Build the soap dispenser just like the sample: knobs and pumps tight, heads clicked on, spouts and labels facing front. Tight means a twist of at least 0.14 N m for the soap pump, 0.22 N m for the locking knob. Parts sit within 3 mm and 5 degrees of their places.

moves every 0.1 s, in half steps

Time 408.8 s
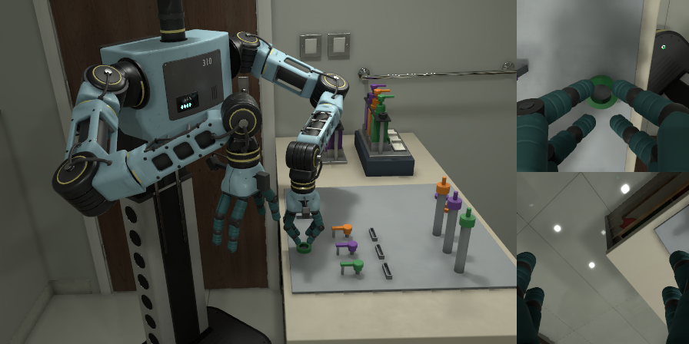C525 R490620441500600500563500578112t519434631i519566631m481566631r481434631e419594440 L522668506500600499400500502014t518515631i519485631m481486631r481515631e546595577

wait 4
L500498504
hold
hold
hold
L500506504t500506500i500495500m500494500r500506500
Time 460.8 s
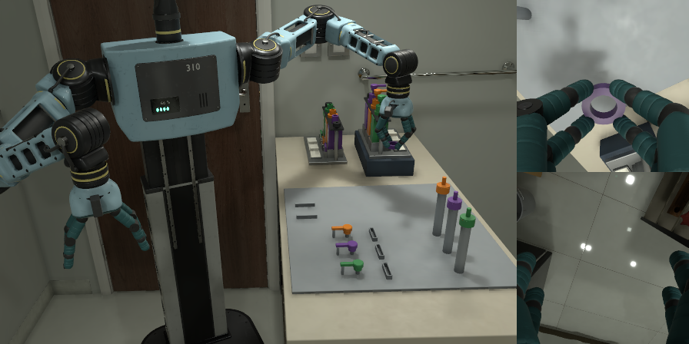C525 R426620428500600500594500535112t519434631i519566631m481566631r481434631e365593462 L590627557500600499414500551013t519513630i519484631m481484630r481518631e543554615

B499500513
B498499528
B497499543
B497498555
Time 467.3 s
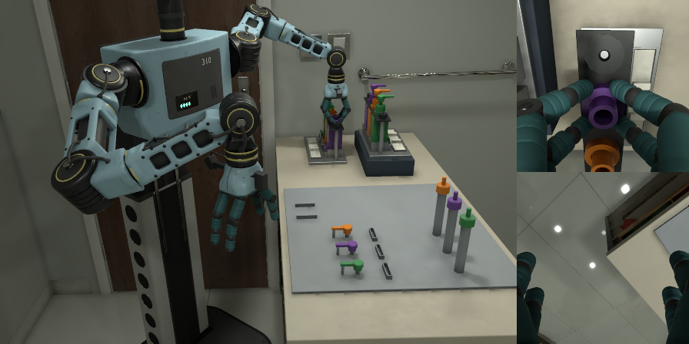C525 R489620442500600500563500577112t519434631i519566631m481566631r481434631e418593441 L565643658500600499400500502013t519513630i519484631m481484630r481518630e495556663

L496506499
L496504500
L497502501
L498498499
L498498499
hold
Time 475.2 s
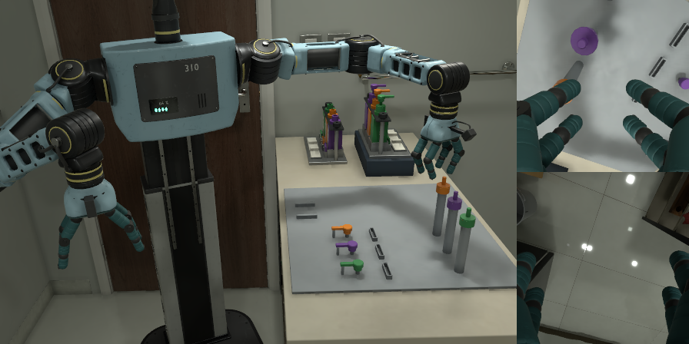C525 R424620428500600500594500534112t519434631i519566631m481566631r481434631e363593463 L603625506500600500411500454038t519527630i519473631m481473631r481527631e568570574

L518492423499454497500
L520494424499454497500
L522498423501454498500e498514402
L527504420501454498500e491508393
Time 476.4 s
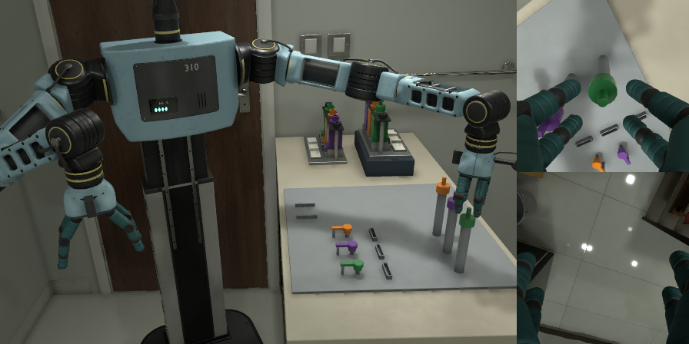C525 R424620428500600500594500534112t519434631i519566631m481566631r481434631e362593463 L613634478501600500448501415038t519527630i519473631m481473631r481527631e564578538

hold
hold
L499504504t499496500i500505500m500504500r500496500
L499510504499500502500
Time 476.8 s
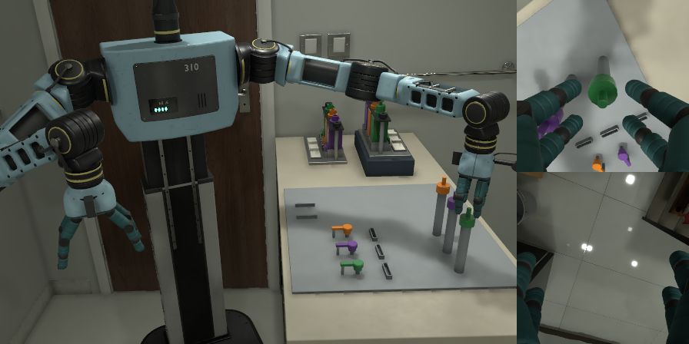C525 R424620428500600500594500534112t519434631i519566631m481566631r481434631e362593463 L613635479501600500448501415034t519526630i519475631m481474631r481526631e564578538

L499520504
L497524503t500500501m500501500r500499500
L497528501t500497500i500506499m500506499r500494499
L496526500t500499500i500502500m500501500r500498500
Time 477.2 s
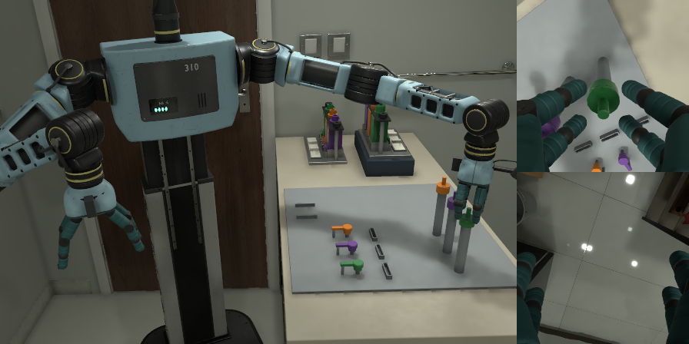C525 R424620428500600500594500534112t519434631i519566631m481566631r481434631e362593463 L613639479500600500448500415027t518523631i519480631m481478630r481522630e563580537

L496524500t500496499i500507498m500507499r500493499
L497518503498500499500t500499500i500501500m500501500r500499500
L497510503t500500501i500497501m500499501r500501501
Lr500503501
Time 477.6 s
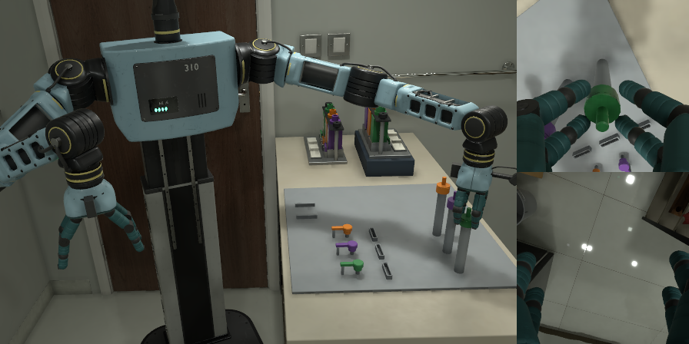C525 R424620428500600500594500534112t519434631i519566631m481566631r481434631e362593463 L613642478500600499447500415025t518522631i519481631m481480630r481520630e563581537

hold
hold
Lt500494500i500505500m500505500r500495500
Lm500505500r500495500
Lt500494500m500505500
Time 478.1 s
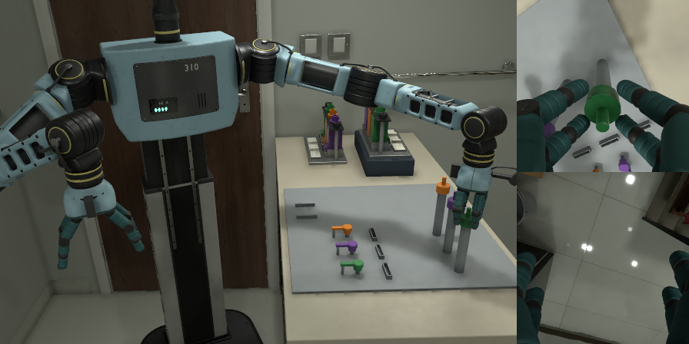C525 R424620428500600500594500534112t519434631i519566631m481566631r481434631e362593463 L613642479500600499448499415020t518518631i519481631m481481631r481519631e563581537

Lt500494500i500505500m500505500r500495500
Lt500494500i500505500m500505500r500495500
Lt500494500i500505500m500505500
Lt500499500i500503500m500501500r500495500
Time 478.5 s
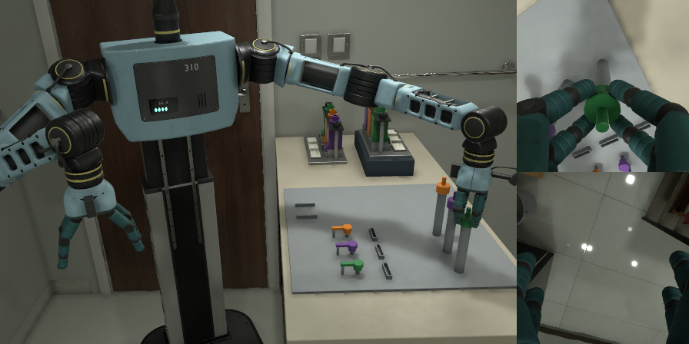C525 R424620428500600500594500534112t519434631i519566631m481566631r481434631e362593463 L613642479500600499448499415011t518513632i519485631m481485631r481515631e563581537

Lt500496498i500505498m500504498r500496498
Lt500493496i500511495m500511495r500490496
Lt500489494i500516492m500517492r500486493
Li500516493m500517493r500485494
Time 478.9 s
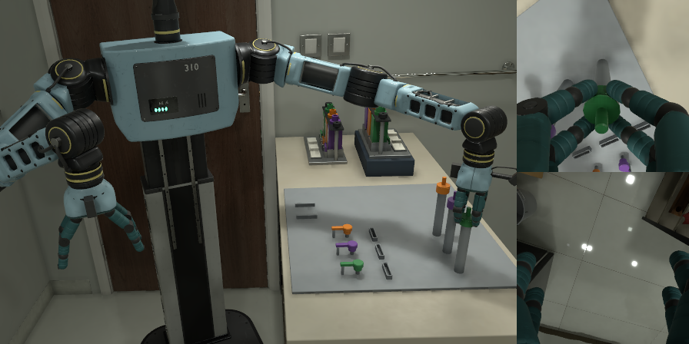C525 R424620428500600500594500534112t519434631i519566631m481566631r481434631e362593463 L613642479500600499448499415007t518511630i519488631m481487631r481513631e563581537

Lt500491497r500485494
Lm500514494r500486494
L497494501
L497488503
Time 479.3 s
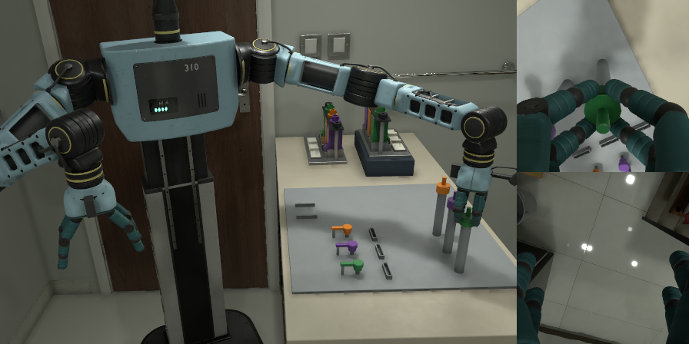C525 R424620428500600500594500534112t519434631i519566631m481566631r481434631e362593463 L613642479500600499448499415004t519509630i519489630m481489630r481511630e563581537

L497478503
L497468503
L497458503
L497448501
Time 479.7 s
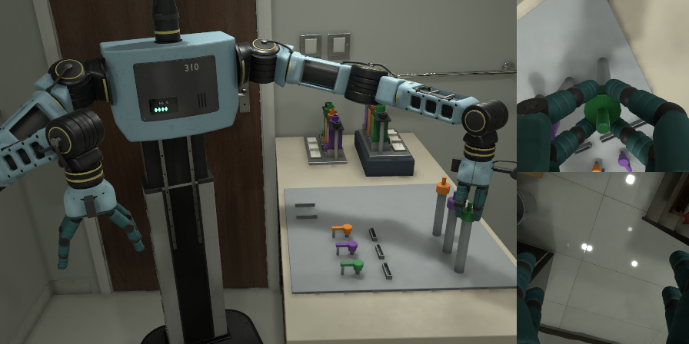C525 R424620428500600500594500534112t519434631i519566631m481566631r481434631e362593463 L613638479500600499448499415004t519509630i519489630m481489630r481511630e564580538

L499438504
L499428502
L499422502
L497420503
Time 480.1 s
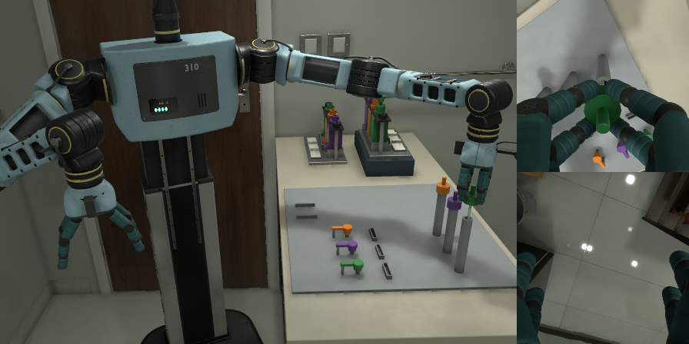C525 R424620428500600500594500534112t519434631i519566631m481566631r481434631e362593463 L613627479500600499447499415004t519509630i519489630m481489630r481511630e564576539

L497424503
L497430503
L497438503
L495448502
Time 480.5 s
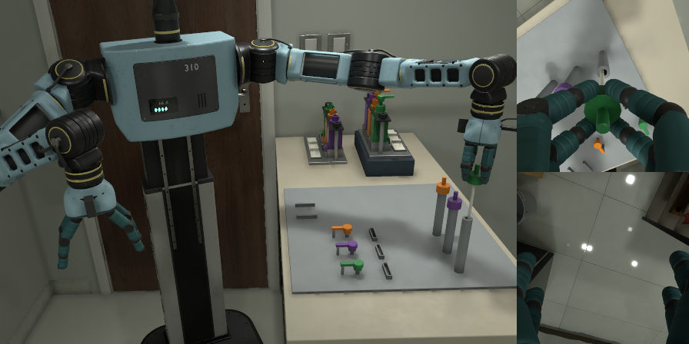C525 R424620428500600500594500534112t519434631i519566631m481566631r481434631e362593463 L613615479500600499448499415003t519509630i519489630m481489630r481511630e564572538

L493458501
L493466501
L496476500
hold
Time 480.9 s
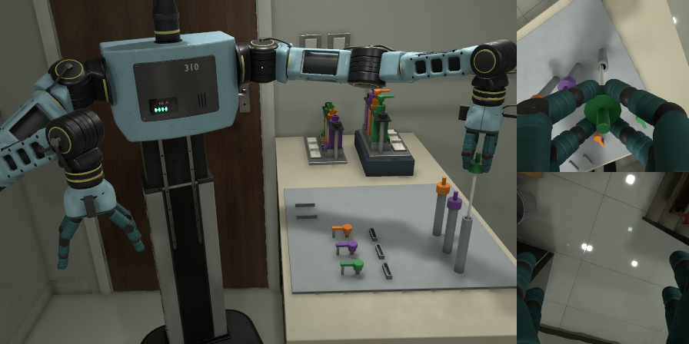C525 R424620428500600500594500534112t519434631i519566631m481566631r481434631e362593463 L613609479500600499448499415003t519509630i519490630m481489630r481511630e564569537

hold
hold
L497488503
L496478505i501513494m501513494r501487493
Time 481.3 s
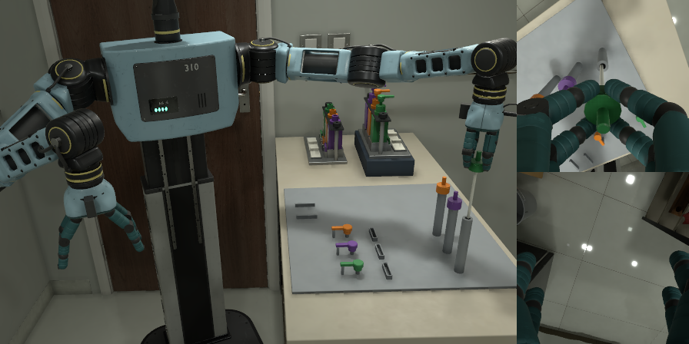C525 R424620428500600500594500534112t519434631i519566631m481566631r481434631e362593463 L613608479500600499448499415003t519509630i519490630m481489630r481511630e564569536

L489468511500498500500t498492496i501513494m501513494r501487493
Re503502499 L482464519500496500500i501513495m501513495r501487494e508488523
L470468538500490500500i501513494m501513494r501487494
L460476557500484500500i501513494m501513494r501487494
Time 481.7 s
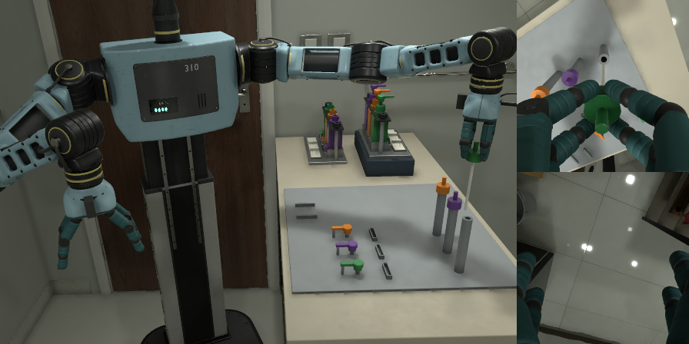C525 R424620427500600500594500534112t519434631i519566631m481566631r481434631e362593463 L611603481500600499449500414003t519509630i519489630m481489630r481510629e566568541

L450484577500478500500i501513494m501513494r501488494
L443486589501476503500i502513494m502513494r501488494
L444488598501472503500i502513494m502513494r502488494
L449488602501470503500t499493497i502513494m502513494r502488495
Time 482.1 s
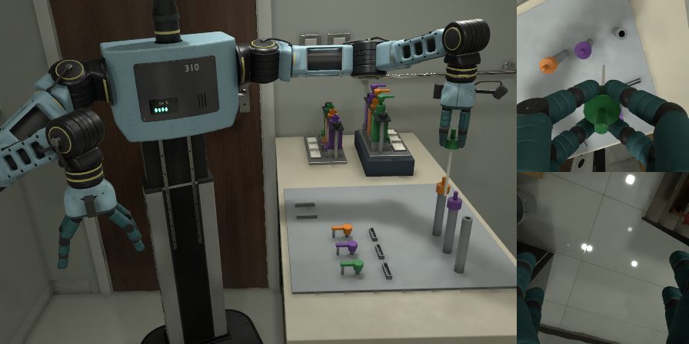C525 R424620428500600500594500534112t519434631i519566631m481566631r481434631e363593463 L602601494501600499461500408003t519509630i519490630m481489630r481510629e569569560

L458490606501468503500i502513494m502513494r502488495
L467492610501468503500i502513494m502513494r502488495
L473494612501468503500i502513494m502513494r502488494
L476496613501466503500i502513494m502513494r502488494
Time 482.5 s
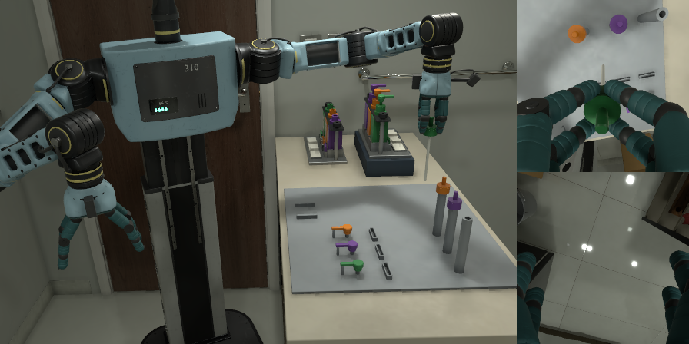C525 R424620428500600500594500534112t519434631i519566631m481566631r481434631e363593463 L597599512502600499479500402003t519509630i519490630m481489630r481510629e566566580

L477496611501466503500i502512494m502513494r502488494e460474600
L479496612501466503500i502512494m502513494r502488494e453478596
L477496611499466502500i502512494m502513494r502488494
L474498608499466502500i502512495m502513494r502488495
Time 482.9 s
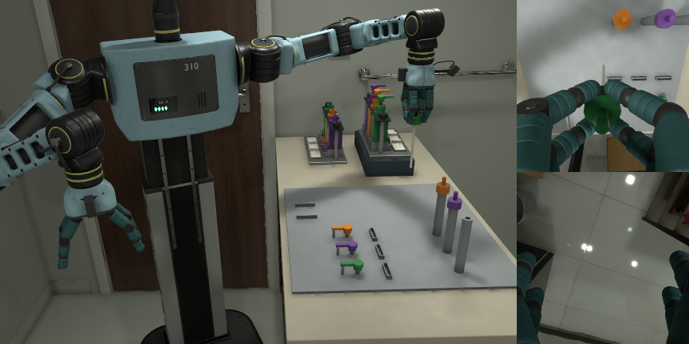C525 R424620428500600500594500534112t519434631i519566631m481566631r481434631e363593463 L593599531501600500498500400002t519509630i519490630m481489630r481510629e558561597

L476498603499468502500i502512495m502513494r502488495
L482498594501470503500i502512495m502513494r502488495
L485500580501474503500i502512494m502513494r502488494
L489500566502480501500i502512494m502513494r502488494e454476540
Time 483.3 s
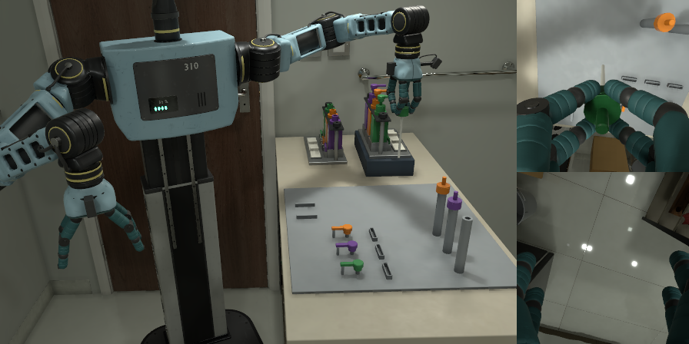C525 R424620428500600500594500534112t519434631i519566631m481566631r481434631e363593463 L590599547501600499516499401002t519509630i519490630m481489630r481510629e548559609

L490500552502484501500t498494498i502510496m502510496r502490496e460476529
L492498538500488500500t499496499i502507497m502508497r502493497
L493498523i502507497m502508497r502493497
L496498511i502507497m502508497r502492497
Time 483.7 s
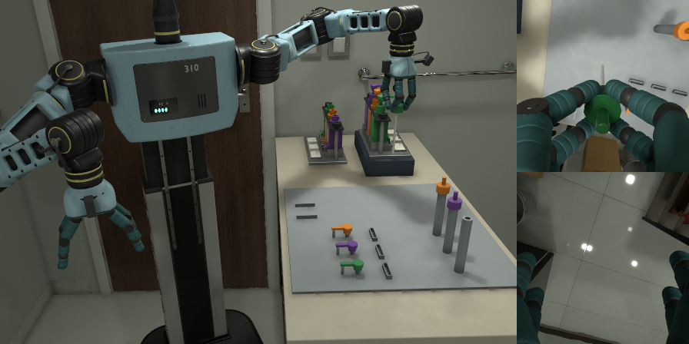C525 R424620428500600500594500534112t519434631i519566631m481566631r481434631e363594463 L589599554501600499524499403003t519509630i519490630m481489630r481511630e543556614

Lt499495498i502507497m502508497r502492497
L499500504502500501500i502507497m502508497r502492497
Li502507497m502508497r502492497
L497498501i502507497m502508497r502492497
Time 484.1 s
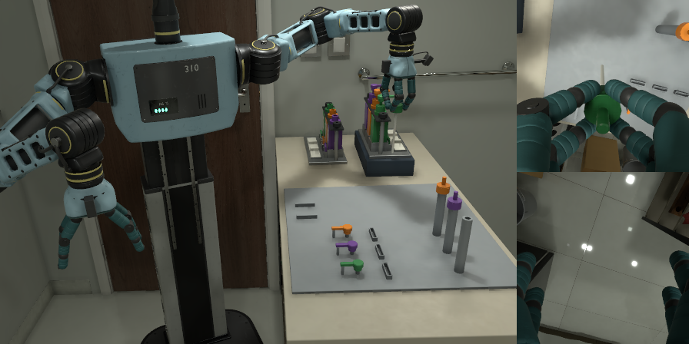C525 R424620428500600500594500534112t519434631i519566631m481566631r481434631e363594463 L589599554500600500524500403003t519509630i519490630m481489630r481511630e542556614

Li502507497m502508497r502492497
Li503507497m503508497r503492497 B500500503
Li503507497m503508497r503492497 B499500513
Li503507497m503508497r503492497 B499500527
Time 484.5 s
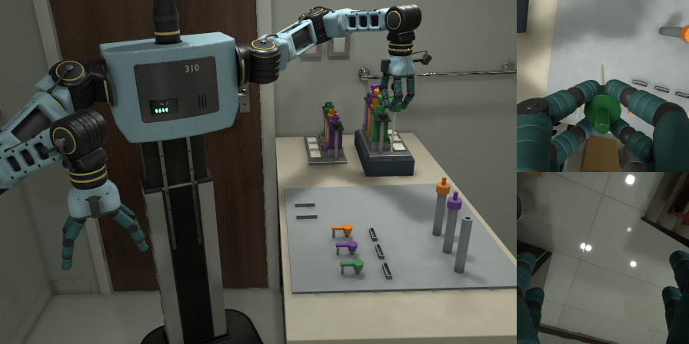C525 R427620427500600500593500536112t519434631i519566631m481566631r481434631e364594462 L589599558500600500526500404003t519509630i519490630m481489630r481511630e542555615

Li503507497m503508497r503492497 B498499542
Li503507497m503508497r503492497 B497499554
L499498504498500499500i503507497m503508496r503492496 B496499563
L497498503i503507497m503508496r503492496 B496499570
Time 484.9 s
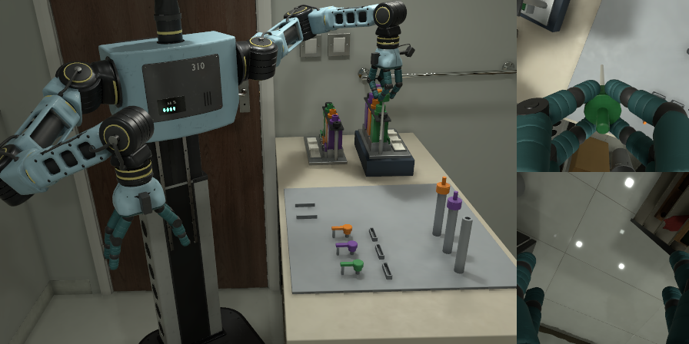C525 R448620428500600500586500551112t519434631i519566631m481566631r481434631e379594453 L586599584500600500542500409003t519509630i519490630m481489630r481511630e531556631

Li503507497m503508496r503492496 B496499574
Li503507497m503508497r503492497 B497499575
Li503507497m503508497r503492497 B497499572
Li503507497m503508497r503492497 B497499567
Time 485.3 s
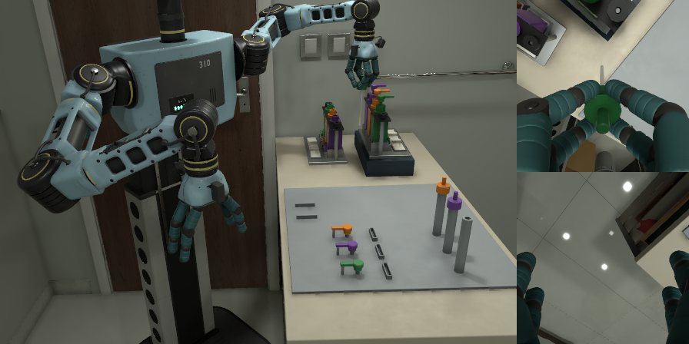C525 R472620434500600500574500567112t519434631i519566631m481566631r481434631e402594443 L578599613501600500559499419003t519509630i519490630m481489630r481511630e512556651

Li503507497m503508497r503492497 B497499559
Li503507497m503508497r503492497 B497499548
Li503507497m503508497r503492497 B498500535
Li503507497m503508497r503492497 B499500520
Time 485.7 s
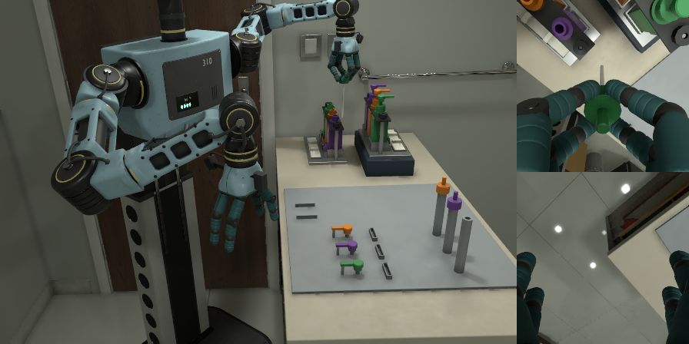C525 R489620441500600500564500577112t519434631i519566631m481566631r481434631e419594440 L567599634501600500570499428003t519509630i519490630m481489630r481511630e497556662

Li503507497m503508497r503492497
Li503507497m503508497r503492497
Li503507497m503508497r503492497
Li503507497m503508497r503492497
